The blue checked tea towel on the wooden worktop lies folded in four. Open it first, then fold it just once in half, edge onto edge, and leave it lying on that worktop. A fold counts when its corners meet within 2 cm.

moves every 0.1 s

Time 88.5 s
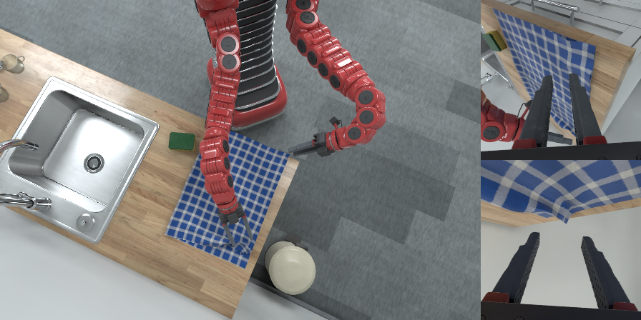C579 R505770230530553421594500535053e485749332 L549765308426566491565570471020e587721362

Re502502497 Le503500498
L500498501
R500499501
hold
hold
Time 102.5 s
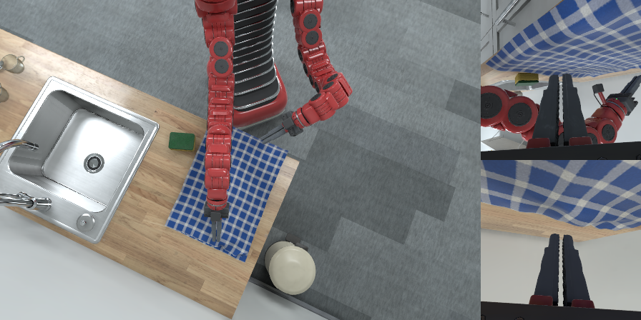C579 R481773232494557418600500493004e485756333 L524769320422553466539499408004e587767376

R474504518502505500500 L526488504498495507500
R479504515502505500500 L522490504498496506500
R486501510 L514494503499497503500
R493500505
hold
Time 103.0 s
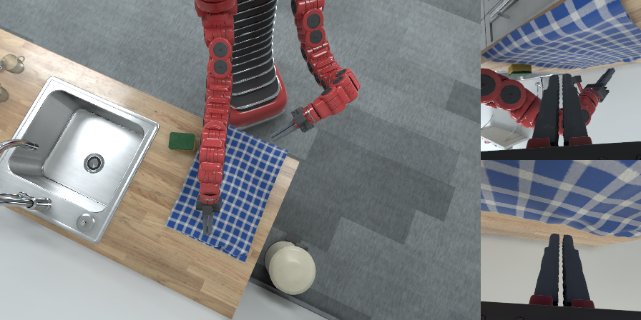C579 R473775237489559420599500487004e482759336 L532765321421547460545500411004e594769380

L500499501
hold
hold
hold
R507497497499498501540 L493502499500503498500
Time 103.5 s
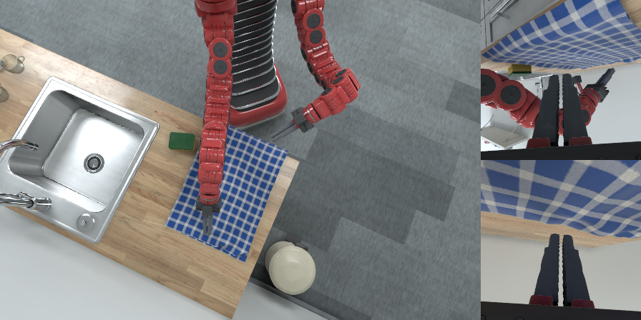C579 R473775237489559420599500487004e482759336 L532765321421547460545500411004e594769380

R513495493499496501540 L484506496501505495500
R519494490498495502540 L474510492503508492500
R520493489498495502540 L468512490504509490500
R521493489498495502536 L465512488504511489500
R521494489498495502500 L463514488503511488500
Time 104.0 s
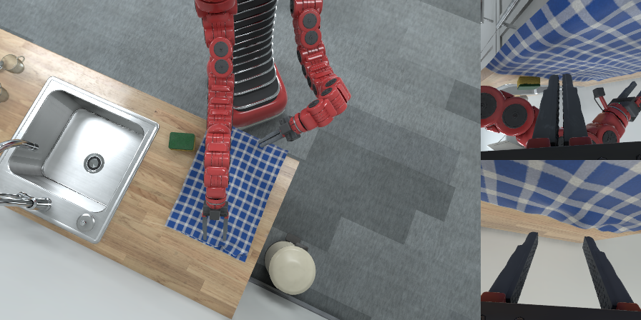C579 R481774232494557418600502494063e485757334 L520770317423558474532500405004e584763372

R521495489498495502500 L464516488504511487500
R521496488498494502500 L465517489503510488500
R521497488498494501500 L472520492502507491500
R521501489499494501500 L479522495
R521501490498495502500 L487521497
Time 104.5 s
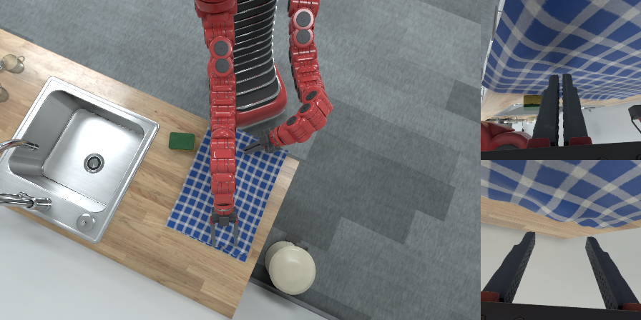C579 R489774226499555416600504502064e489753331 L507779312429569485521500402004e568756364

R521500490498495502500 L493516499
R520502490498495502500 L497508500
R518502491498495502500 L500503501500500500500
R512501494 L501500504
L501500507
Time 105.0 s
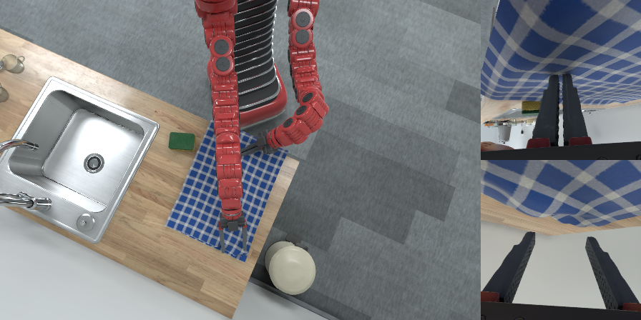C579 R497775222503553415599508509064e492751329 L505782312429569485521500402004e566758364

R502498500 L502501511
L503501514
L504501515
L504501515
L503501513
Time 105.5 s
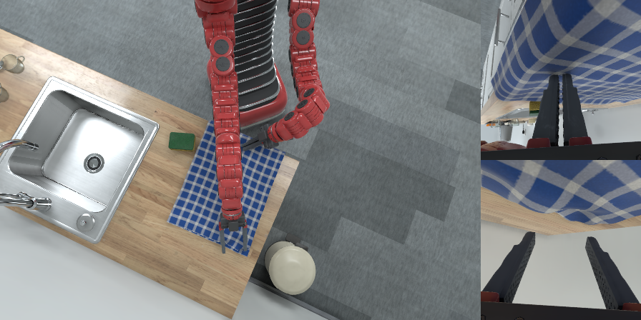C579 R497775222503553415599507509064e492751329 L506782318429569484521499402004e568762367

L502500511
hold
R500498501 L501500504
hold
hold
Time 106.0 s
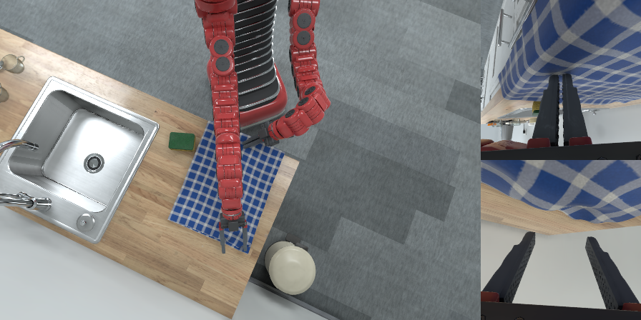C579 R497775222503553415599507509064e492751329 L507782319429569484521500402004e569763368

hold
hold
R501498501
hold
hold
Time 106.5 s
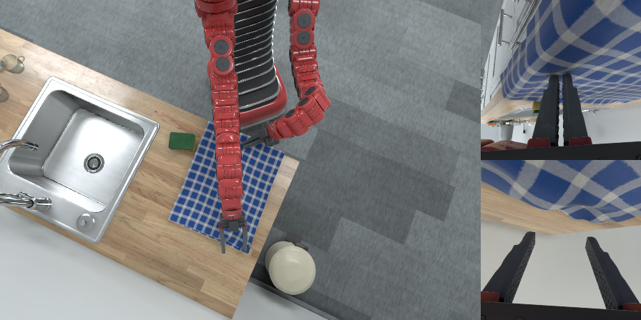C579 R497775222503553415599507509064e492751329 L507782319429569485521500402004e569763368

hold
hold
hold
hold
hold
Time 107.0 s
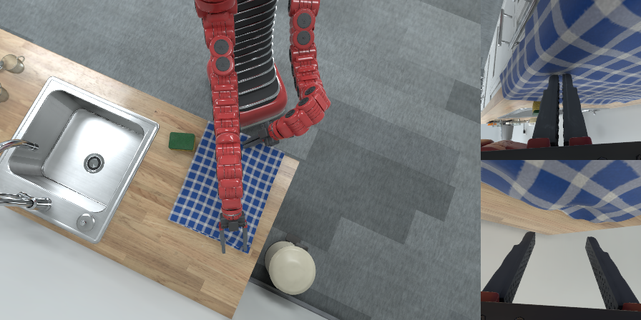C579 R497775222503553415599507509064e492751329 L507782319429569485521500402004e569763368

hold
hold
hold
hold
R501503500
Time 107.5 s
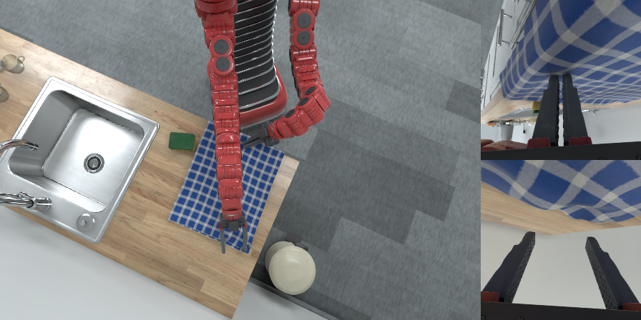C579 R497775222503553415599507509064e492751329 L507782319429569485521500402004e569763368

R502507499
R502511499
R502512500
R501511502
R501509502
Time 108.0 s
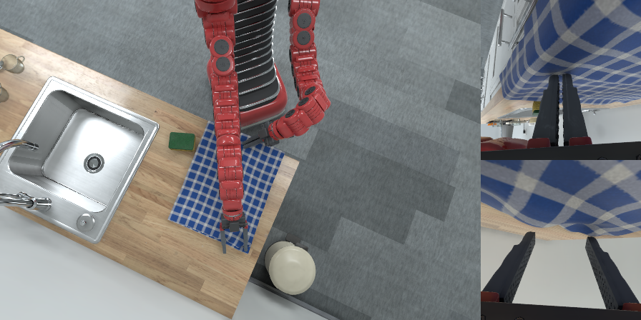C579 R498779222503553415599507509064e492753329 L507782319429569485521500402004e569763368

R501505502
hold
hold
hold
R500499501
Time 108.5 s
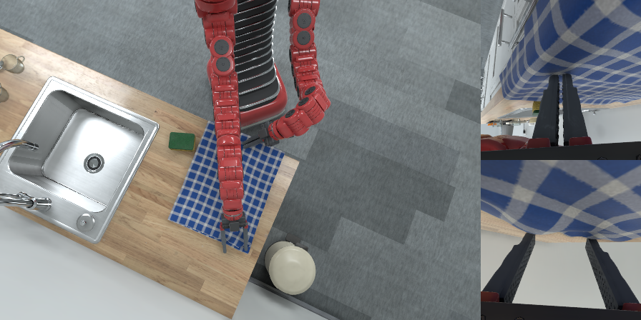C579 R498781222503553415599507509064e492754329 L507782319429569485521500402004e569763368

R500500501
hold
hold
hold
hold
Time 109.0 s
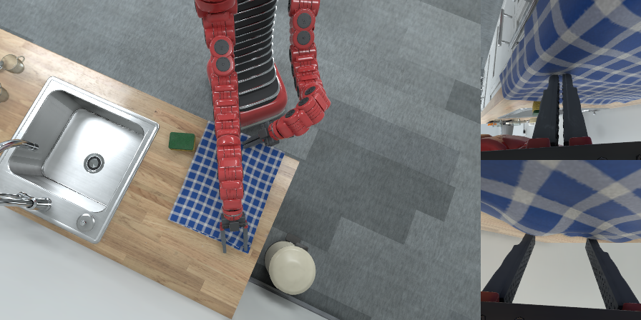C579 R498781222503553415599507509064e492754329 L507782319429569485521500402004e569763368

hold
hold
hold
R500500499
R500500497
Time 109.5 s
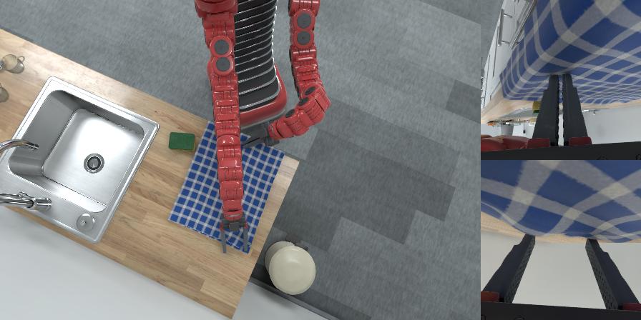C579 R498781221503553415599507509064e492754329 L507782319429569485521500402004e569763368

R500500495
R501499494
R501499492
R501499492
R500499493
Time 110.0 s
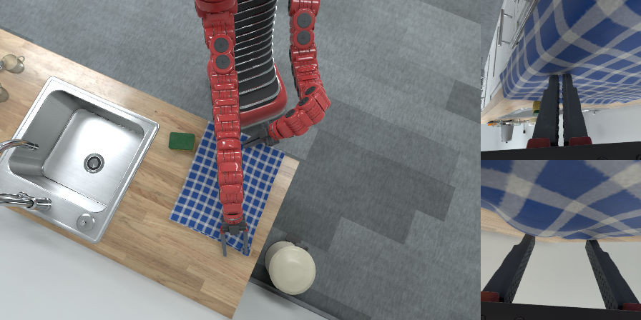C579 R498781218504553415599507509064e492748327 L507782320429569485521500402004e569763368

R500500495
hold
hold
hold
hold
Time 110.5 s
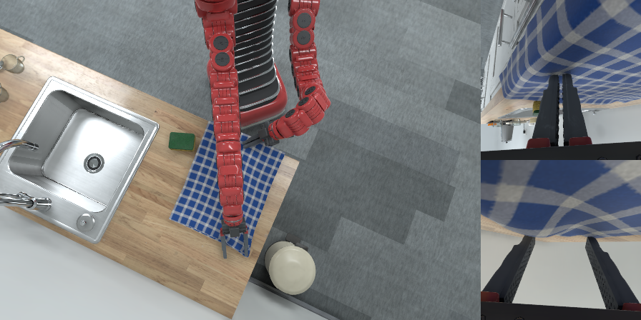C579 R498781217504553415599507509064e492743325 L507782320429569485521500402004e569763368

hold
hold
R499493502 L500497501
R498487504 L501492501
R493481509501503499500 L507484502499498502500
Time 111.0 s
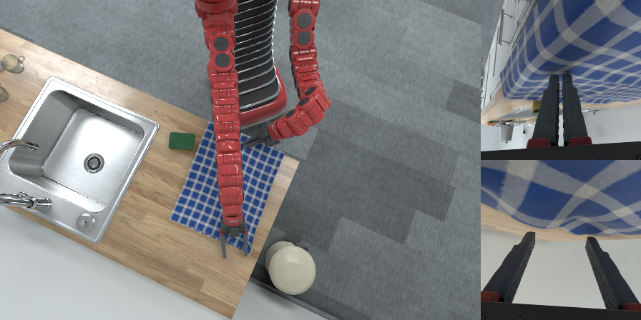C579 R497779217504553415599507509064e492744326 L507781319429569485521500402004e569762368

R488478515501505499500 L513477502498496506500
R480481524502509498500 L523473503496493510500
R474483530503512497500 L532470502495491514500
R471489532504513497500 L539469503495491514500
R474493529503512497500 L542468505496492513500e546505517
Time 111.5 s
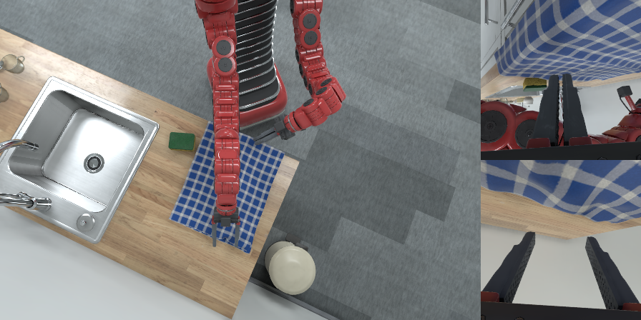C579 R488773228494557418600503495064e491752331 L519769320422556472532498405004e580765372

R477499525503510498500 L543472508497494510500e547500518
R479503522502508498500 L544475509497494509500e546498517
R480506521502507499500 L544475510497495508500e540498517
R480505521502507499500 L544475510497495508500e536499517
R480505520502507499500 L543476511498496507500e533499515
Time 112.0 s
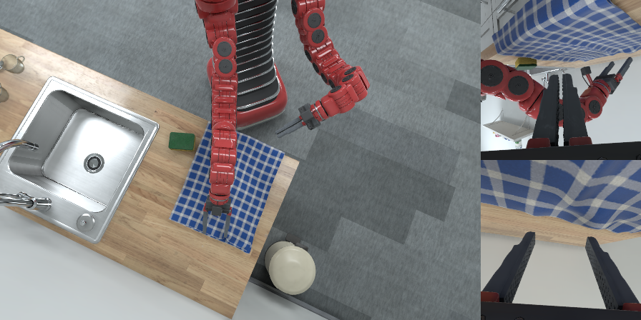C579 R479775238486559421599501483064e489758335 L538758324418544463541499409004e600764380

R482506520502506498500 L541477510498496507500e531498514
R485506517502505498500 L535481508498497506500e527498512
R488503513501504499500 L528485506498497505500e521498510
R493500508501503499500 L517490504e512500507
R496501505 L508495503
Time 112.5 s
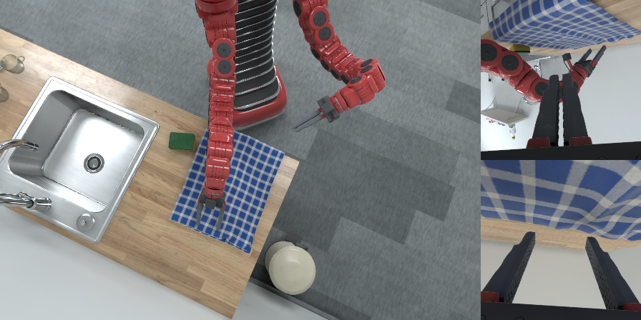C579 R473777243482561423597500477064e486762338 L551752326417537458545500411004e611764386

L502498502
hold
hold
R502502500
R504506499
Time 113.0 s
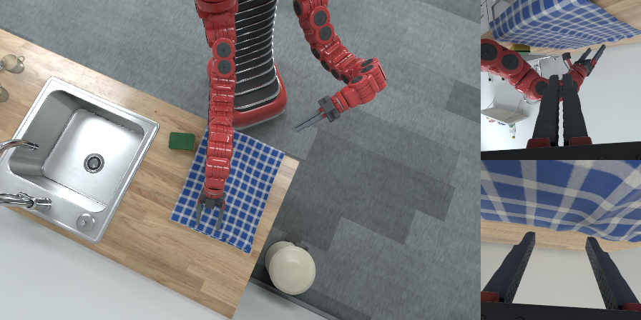C579 R473778244482561423597499476064e485762338 L551751326417537458545500411004e612764386

R505509499
R505510499
R503508500
R501507500
R500503501
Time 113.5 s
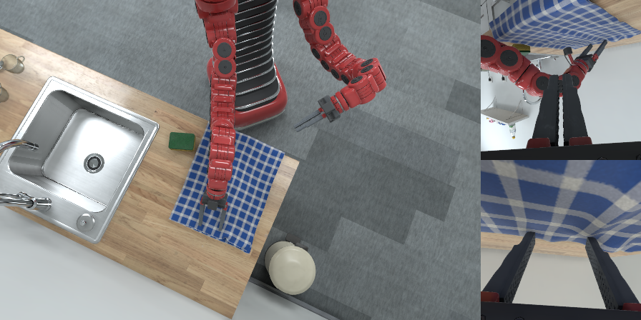C579 R475782243482562423597500476064e487764339 L551751326417537458545500411004e611764386

hold
hold
hold
hold
R500499501
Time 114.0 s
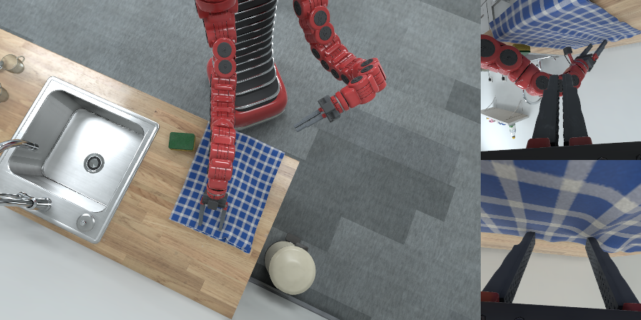C579 R475782243481561423597500476064e487764339 L551751326417537458545500411004e611764386

hold
hold
R499499498
R498499496
R496499492
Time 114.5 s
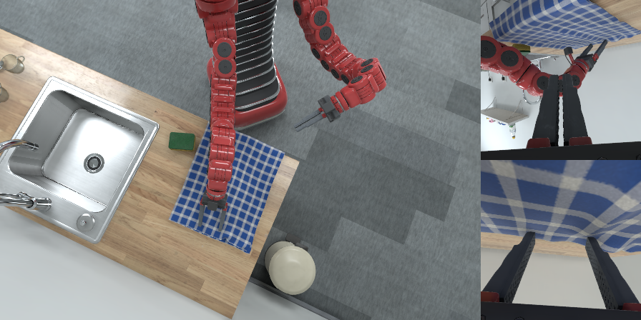C579 R475782242481562423597500476064e487764338 L551751326417537458545500411004e611764386

R495499490
R494499487
R494499487
R494499486
R494499486
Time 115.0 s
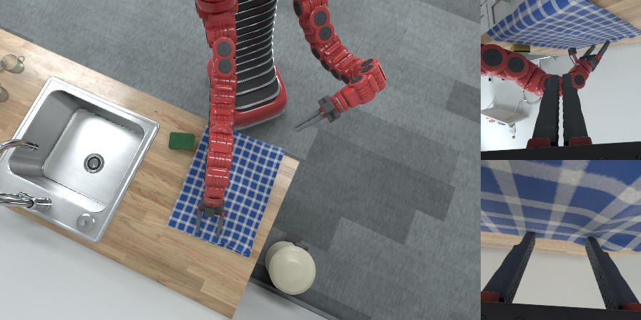C579 R472782237481562423597500476064e486760335 L551751326417537458545500411004e611764386

R494499486
R494499487
R494499486
R494499486
R494499487
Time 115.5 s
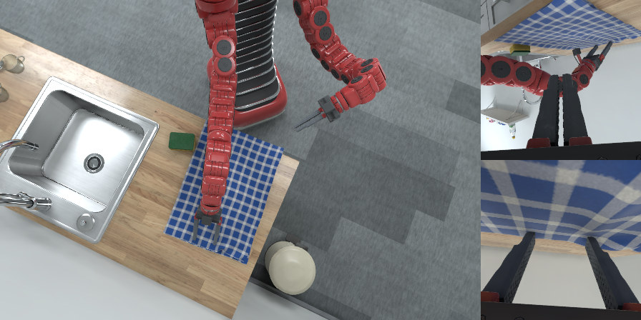C579 R470782230481562424597500476064e486754331 L551751326417537458545500411004e611764386

R495499488e503477491
R495499490e502479492
R497499493
R498499496500500500500
hold
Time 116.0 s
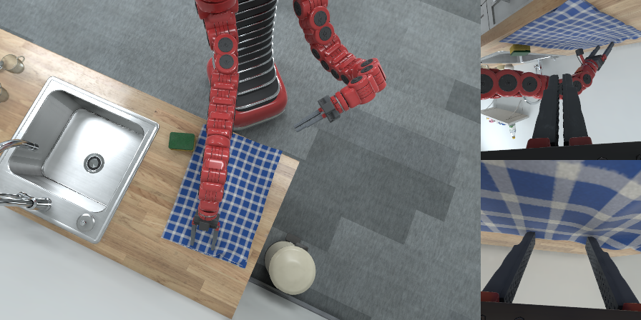C579 R468782226481562424597500476064e486746328 L551751326417537458545500411004e611764386

R500499501
hold
hold
R500491501 L502500501500499500540
R500482501 L505502501501498499540
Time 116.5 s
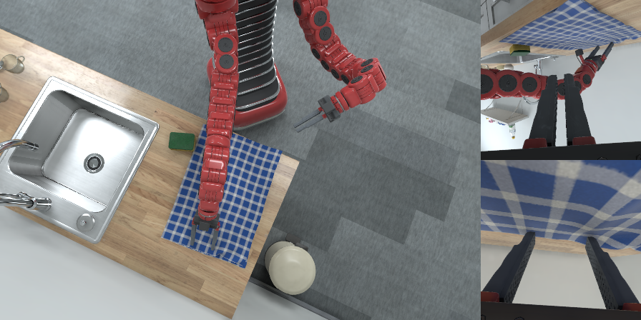C579 R468781226481562424597500476064e486746328 L551752326417537458545500411015e612764386

R498468502 L510505501501497498540
R493458505499500500500 L513506501502496497540
R482454510496502501500 L513506501501496497527
R470455515494504502500 L511505500501496498500
R460460519492505503500 L509504500501497498500
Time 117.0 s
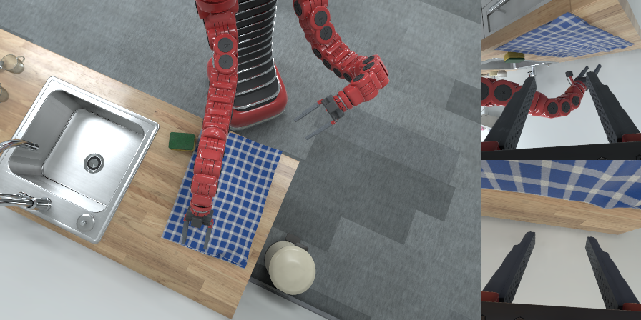C579 R461764229479558421597500474064e483742329 L556754326421541454550500414064e614764388

R457462520491505503500 L509504500501497499500
R456465521492505503500 L508503500501497498500
R456463521491505503500 L508504500
R455464522492505503500 L508503501501498498500
R456464522491505503500 L509504501501497499500
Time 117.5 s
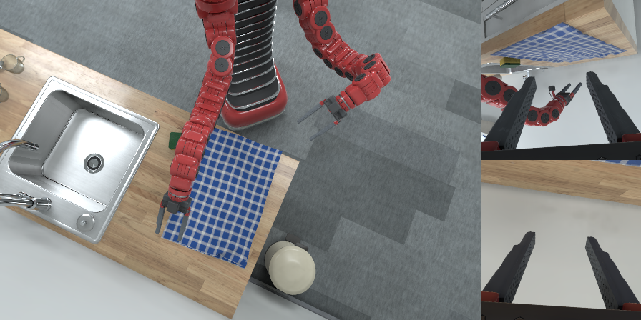C579 R442749238471546416594500467064e472746335 L560756326424544452553500415064e615764390

R456462522491505503500 L509503501501497498500
R457462522491505503500 L509503501501497499500
R458464521492505503500 L509503501501498498500
R461467520493505503500 L508503500501497499500
R467472517494504503500 L506502500
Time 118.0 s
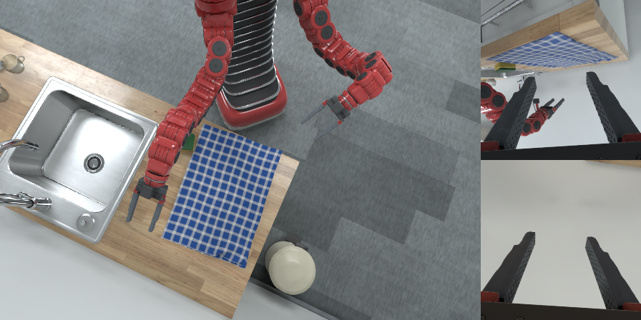C579 R424733247462535414592500460064e460744340 L564758326427546449557500418064e617764392

R477478513495502502500 L504501501500498499500
R486488508497501501500 L503500501
hold
hold
hold
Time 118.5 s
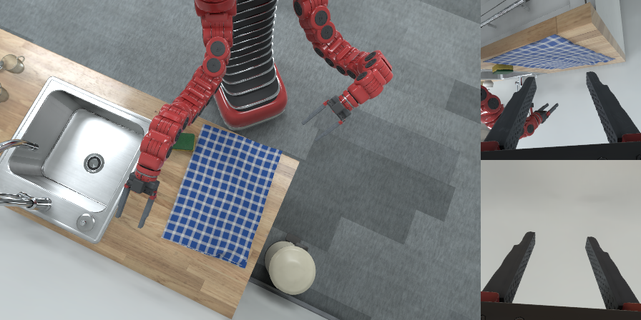C579 R419729249461531413591500459064e456744342 L565759325428547449558500419064e617764392

R500498501
L500499502
hold
hold
hold
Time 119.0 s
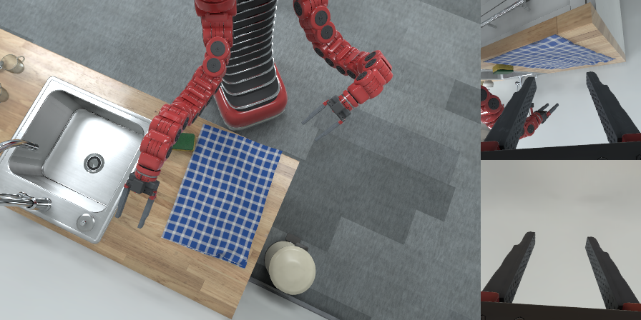C579 R419729249461531414591500459064e456743342 L565759326428547449558500419064e617764392

hold
hold
hold
hold
hold
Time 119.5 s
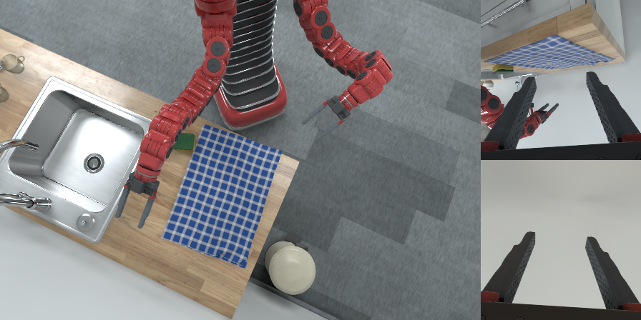C579 R419729249461531414591500459064e456743342 L565759326428547449558500419064e617764392

hold
hold
hold
hold
hold
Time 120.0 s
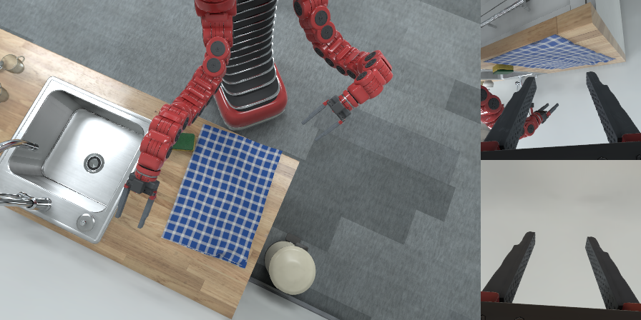C579 R419729249461531414591500459064e456743342 L565759326428547449558500419064e617764392

hold
hold
hold
hold
hold
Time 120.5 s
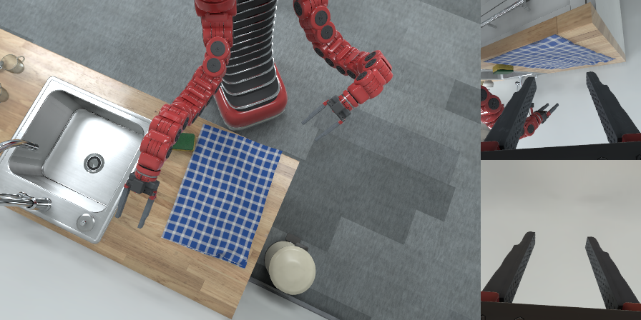C579 R419729249461531414591500459064e456743342 L565759326428547449558500419064e617764392

done
